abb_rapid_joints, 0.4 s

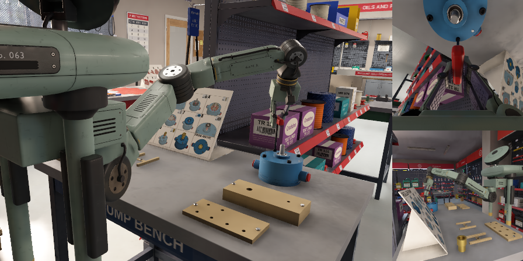R joints -14 121 89 64 -94 -103 -87, 843 -158 189, 31 24 -92, -62 78 -1, 17. Torso joints 593. Base. Camera -161 -561 399, 78 58 -24, 61 -79 3
MoveAbsJ [-14.4,120.5,89.2,64.1,-94.1,-102.6,-86.6], vmax, fine, tool0;
g_MoveTo 16.6;
Set_torso [593.5];
Set_base [0.0,0.0,0.0];

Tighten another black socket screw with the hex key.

MoveAbsJ [-17.3,117.6,83.2,67.8,-90.5,-101.8,-78.4], vmax, fine, tool0;
g_MoveTo 0.3;
